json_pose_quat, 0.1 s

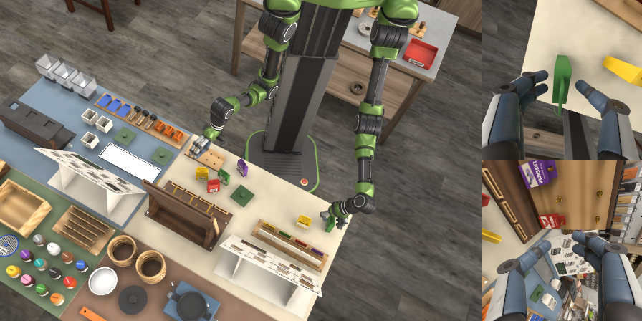R 446 -523 1059, 66 -56 -50, 38 -32 87, 32, tips 0 -25 145, 12 23 146, -12 24 147. L 649 94 876, 0 -1 -100, -16 -99 1, 42, tips 0 30 145, 12 -29 147, -12 -29 147. Base. Camera 1331 -445 2602, -49 6 -87, -1 100 8
{"right": {"position": [0.446, -0.523, 1.059], "rotation": [0.454, 0.785, 0.367, 0.211], "gripper": 0.032, "thumb": [0.000, -0.025, 0.145], "index": [0.012, 0.023, 0.146], "middle": [-0.012, 0.024, 0.147]}, "left": {"position": [0.649, 0.094, 0.876], "rotation": [0.003, 0.997, -0.080, 0.000], "gripper": 0.042, "thumb": [0.000, 0.030, 0.145], "index": [0.012, -0.029, 0.147], "middle": [-0.012, -0.029, 0.147]}, "base": [0.000, 0.000, 0.000]}

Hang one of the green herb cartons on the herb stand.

{"right": {"thumb": [0.000, -0.025, 0.146]}, "left": {"rotation": [0.003, 0.997, -0.080, 0.001], "gripper": 0.030, "thumb": [0.000, 0.022, 0.145], "index": [0.012, -0.020, 0.147], "middle": [-0.012, -0.020, 0.147]}}
